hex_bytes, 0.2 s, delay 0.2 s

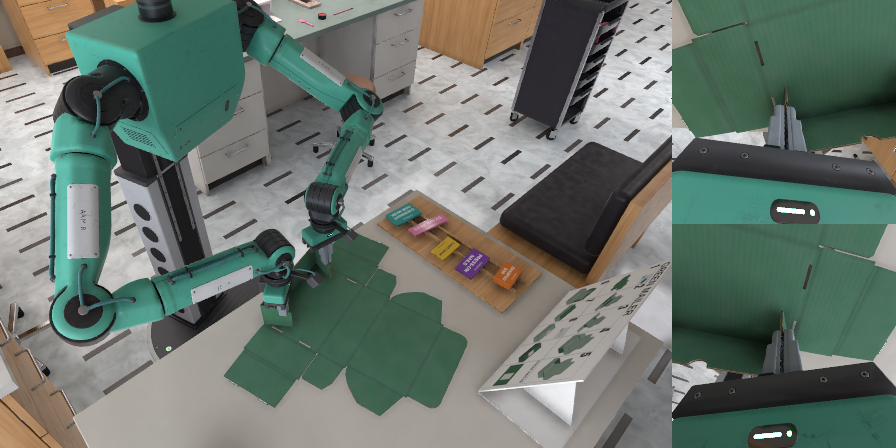R -122 949 686, 3 100 -1, -14 -1 -99, 2. L -21 949 853, 3 100 -2, -81 1 -58, 2. Base. Camera 1014, 0 69 72, 100 -1 0

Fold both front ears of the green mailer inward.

7FE8408008068058F4C5F7FE7C88008067FF717C8D800800800
